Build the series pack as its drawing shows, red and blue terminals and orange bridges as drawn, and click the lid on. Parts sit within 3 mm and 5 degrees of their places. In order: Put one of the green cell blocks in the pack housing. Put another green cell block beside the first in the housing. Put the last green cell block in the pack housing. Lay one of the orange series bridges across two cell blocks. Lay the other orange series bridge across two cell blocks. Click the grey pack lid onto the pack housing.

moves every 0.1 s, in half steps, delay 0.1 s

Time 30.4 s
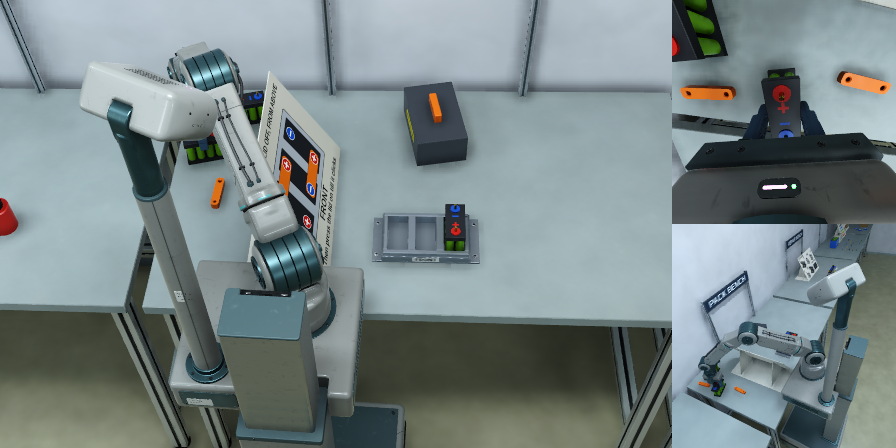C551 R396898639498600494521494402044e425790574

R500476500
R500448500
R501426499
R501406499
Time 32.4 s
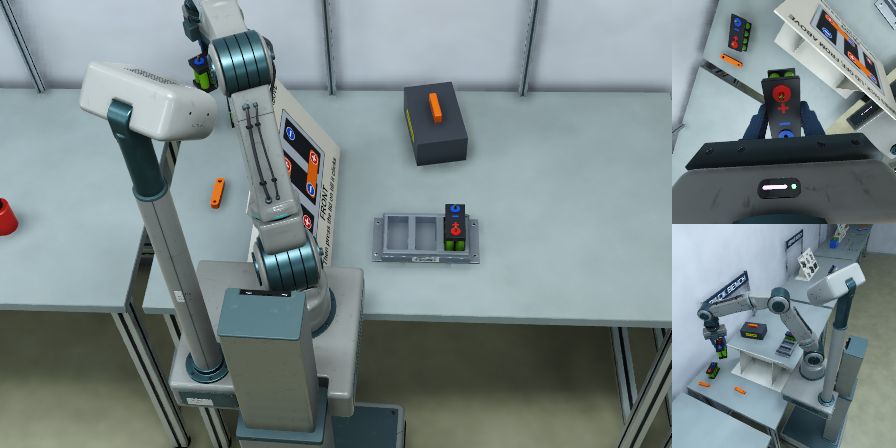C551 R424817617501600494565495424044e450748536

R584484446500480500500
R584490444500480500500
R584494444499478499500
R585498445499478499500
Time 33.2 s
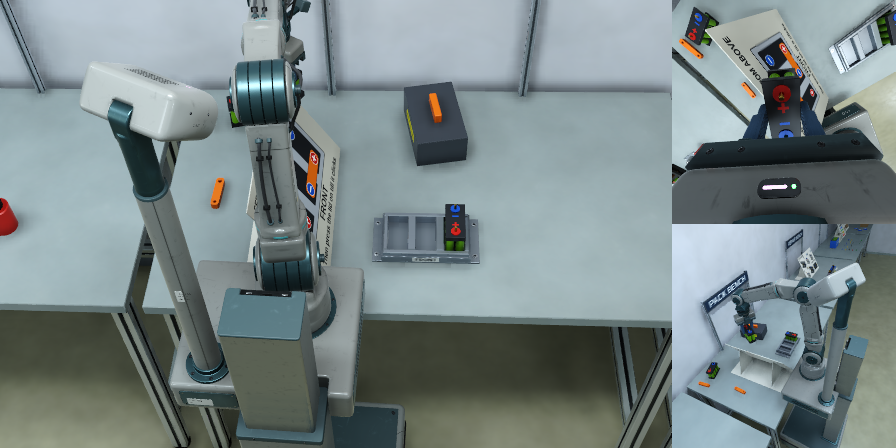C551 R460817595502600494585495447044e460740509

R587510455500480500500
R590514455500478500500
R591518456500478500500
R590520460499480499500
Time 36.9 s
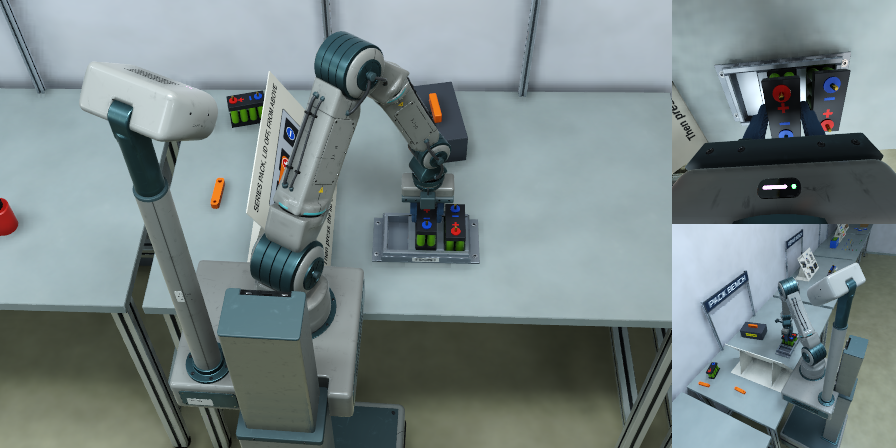C551 R530893567505600495600495495044e493759546

R499506501
R499508501
R499508501
R500506500
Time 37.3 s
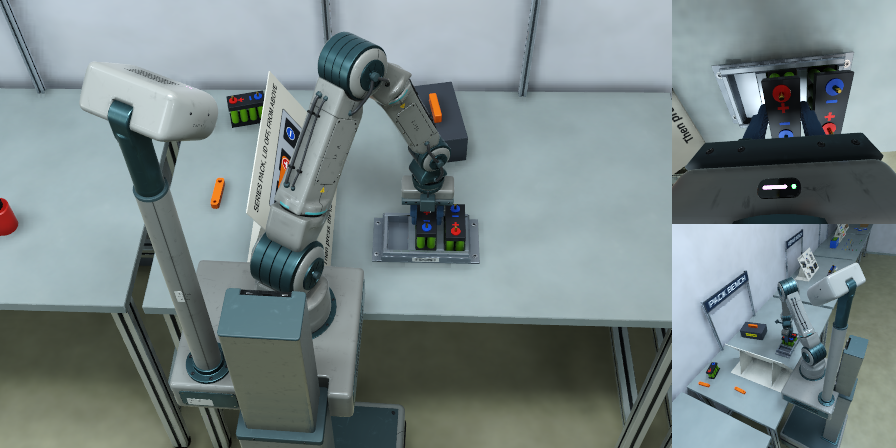C551 R530895567505600495600495495044e495760547

R500506500
R500506500
R500508500
R500506500
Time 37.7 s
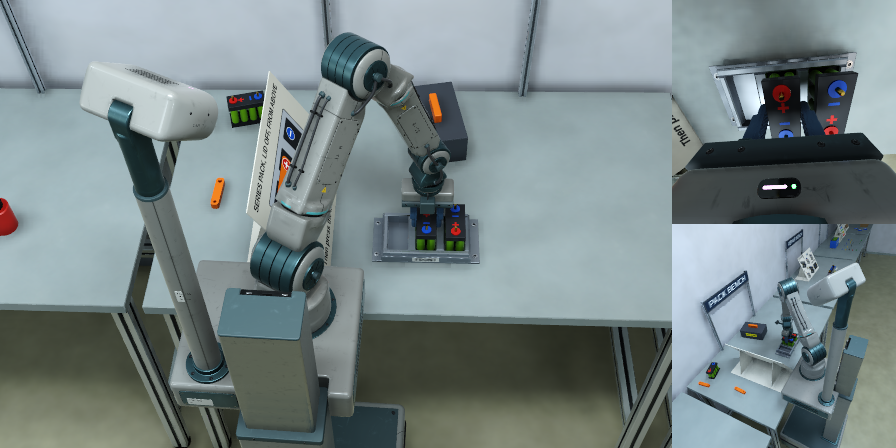C551 R530897567505600495600495495044e496761548

R500502500
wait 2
R500504500500500500515
R500502500501500501508
hold
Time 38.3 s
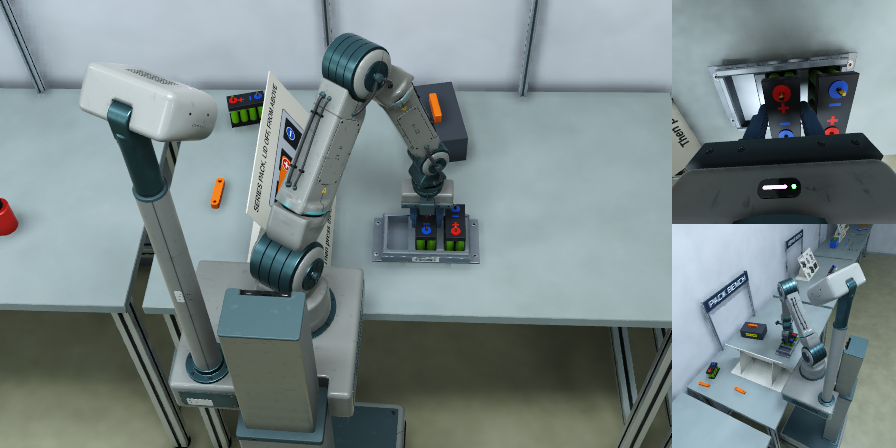C551 R530897567505600496600495495044e496761547

R500502500500500500500
hold
hold
R500498500
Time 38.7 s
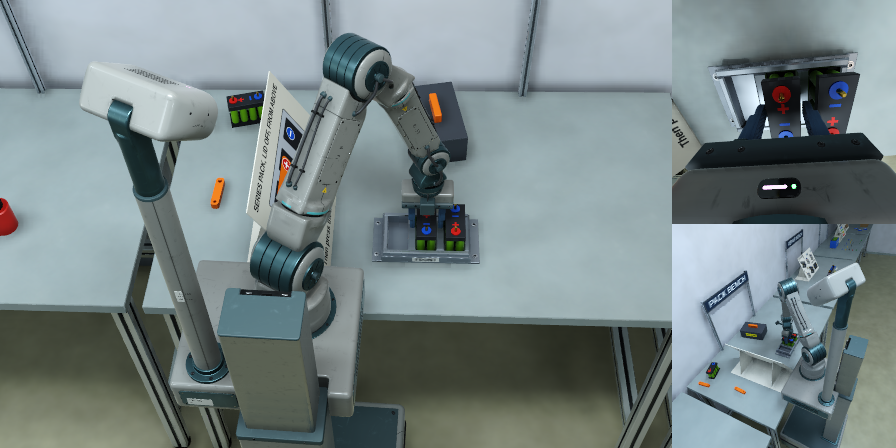C551 R530897567505600496600495495052e496762548

hold
hold
hold
R500490500
R499476501
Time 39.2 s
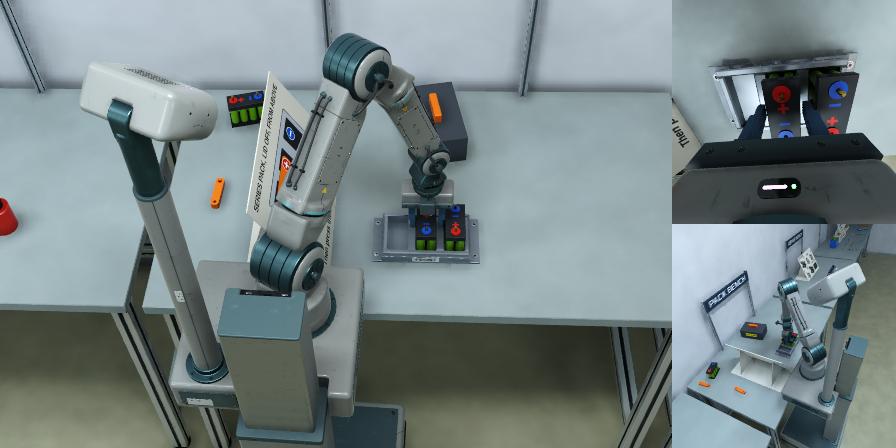C551 R530896567505600496600495495052e496761547

R497454500
R496432502
R490412505
R488402508500502500500
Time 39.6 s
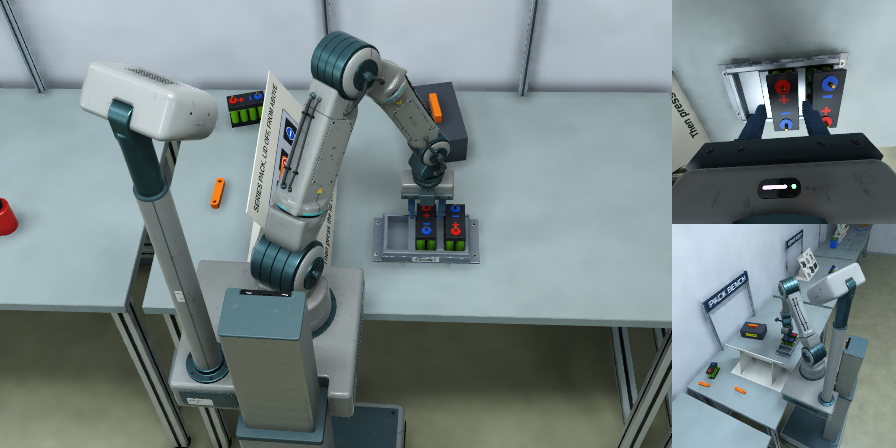C551 R530885567505600496600495495052e487753540

R482402511500510500500
R474404514499520501503
R464408519499524501500
R454412523500524500500
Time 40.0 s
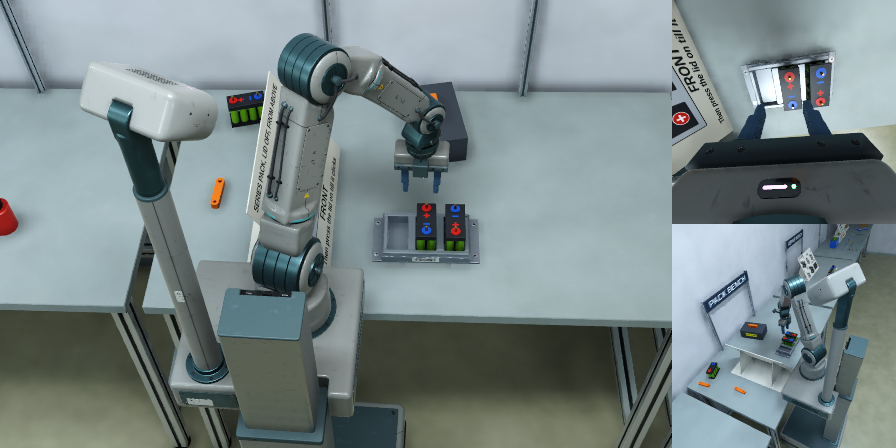C551 R525863570504600496599495485055e475745527

R446420527500524500500
R439426528499524501505
R432436536499524501500
R424444542500524500500
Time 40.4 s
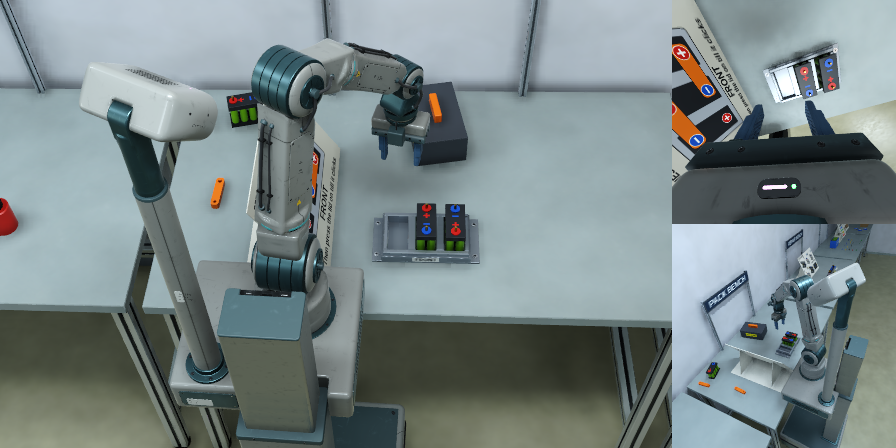C551 R510844577504600495594495465060e467742516

R419454548500526500500
R418462552500526500505
R418470555499524501500
R418472555500524503500
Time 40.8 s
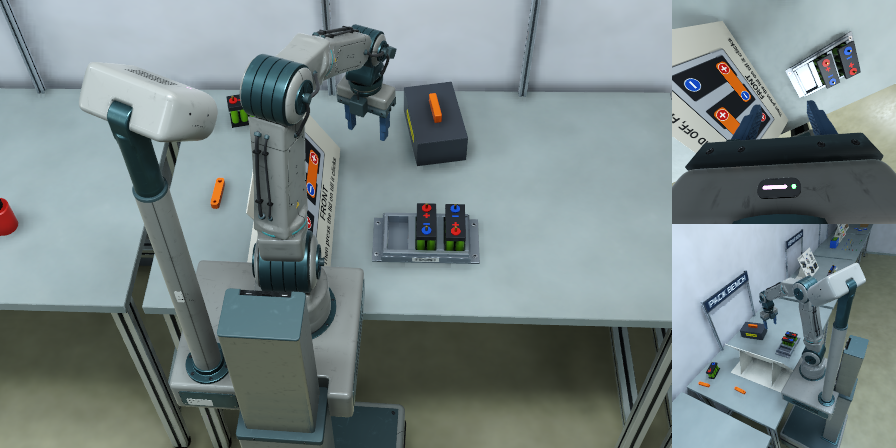C551 R492835588503600494585494448065e464741514

R419476556501524501500
R419478559500524500505
R418482561500524500500
R418486563501524501503
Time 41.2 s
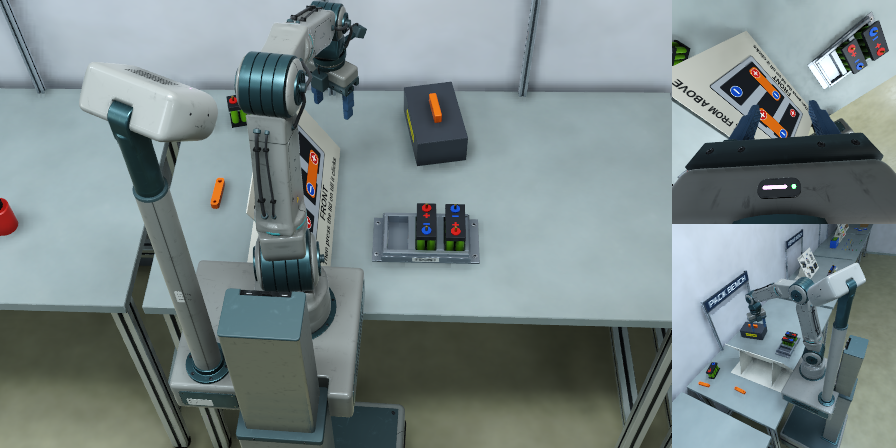C551 R474831601502600493574494433070e461742520

R419490562501524501500
R420494565500526500500
R420498565500524500500e466520555
R421500566501524501500
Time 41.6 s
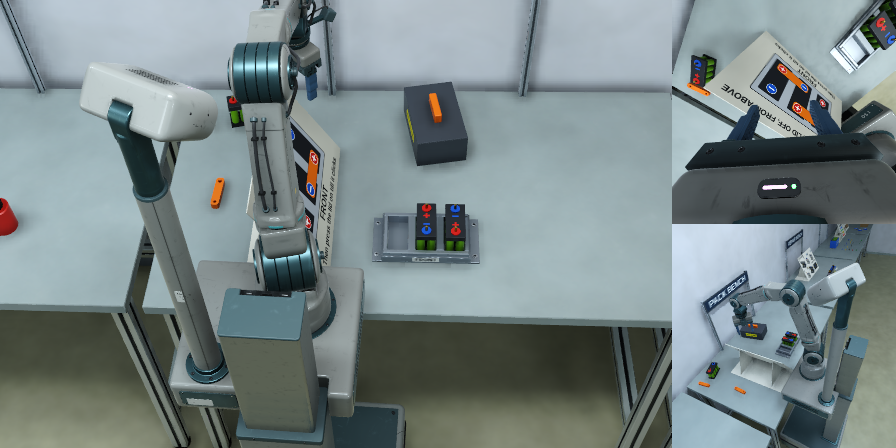C551 R459829613501600493562494422073e455746531

R423504567501524501500
R427510572501524501503
R427514577500524500500
R429516578500524500500
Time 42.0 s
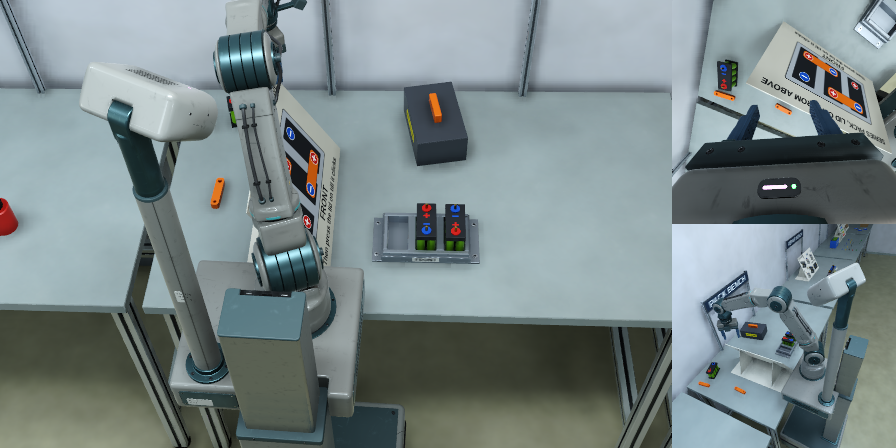C551 R440831631499600493545494411076e447753546

R433522580501524501500
R436526580501524501500
R446536578501524501500
R457550577501522501500
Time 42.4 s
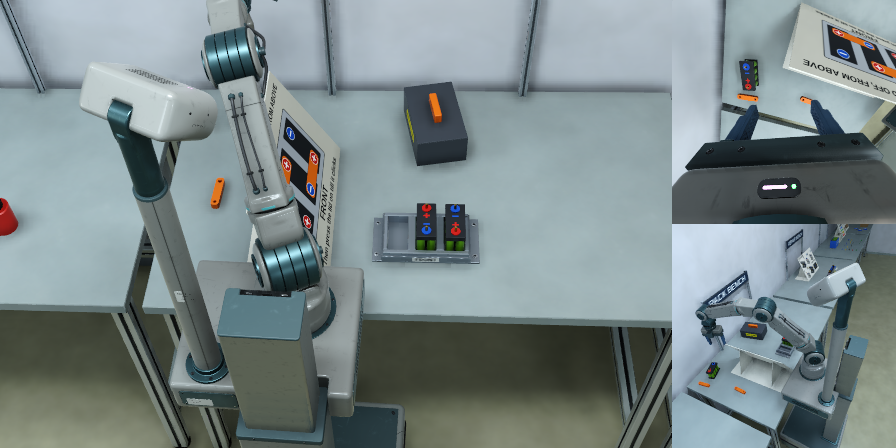C551 R426837648498600493527494404076e439767562

R475562575500514500500
R489572568
R494582560
R494588548503500500500
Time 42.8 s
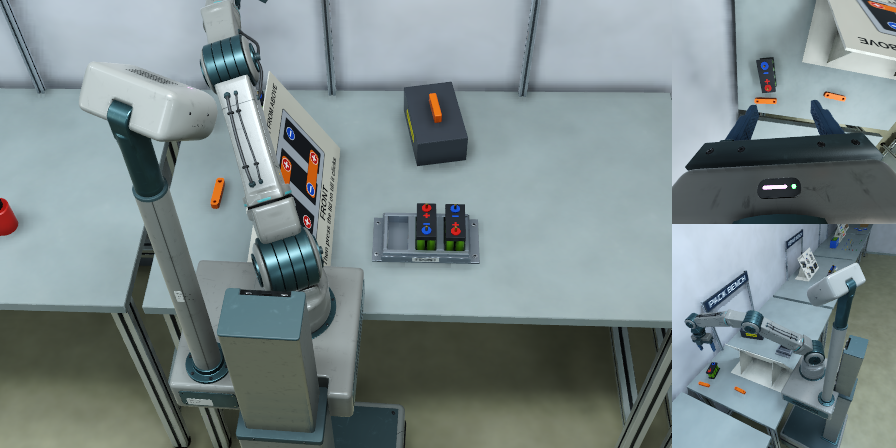C551 R422850662498600493521494402076e436787577

R496594537
R499596528
R501588523
R501574514
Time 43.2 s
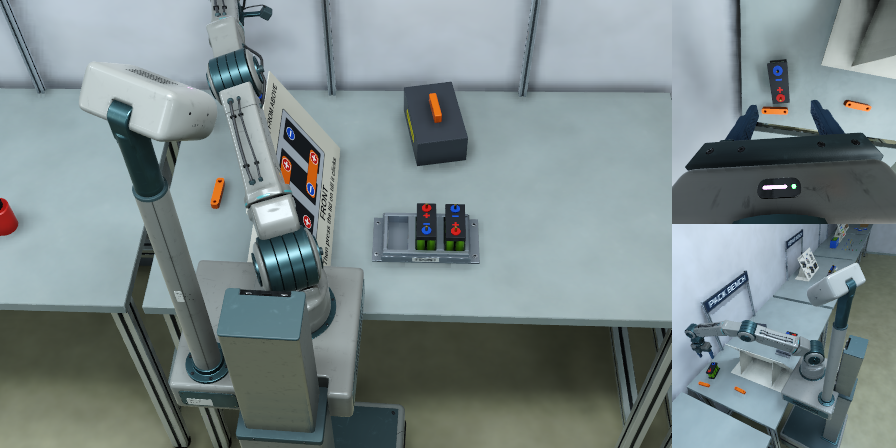C551 R421872670498600494521494402076e436802584

R500552508
R500532503
R501516501
hold
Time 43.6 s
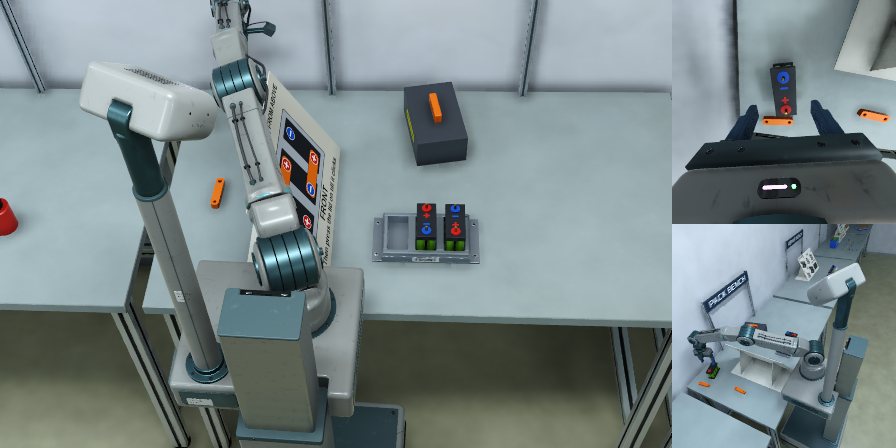C551 R421881671498600494521495402076e436806586

hold
hold
R500506500500500500497
R499514499500500500493
R499526499
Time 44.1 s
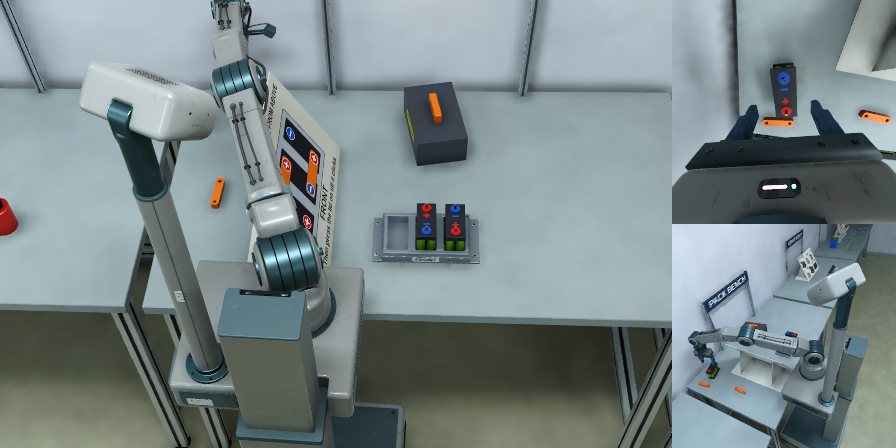C551 R421882671498600494521495402069e435807586

R501534499500500500494
R501544499
R501550499500500500497
R501548499
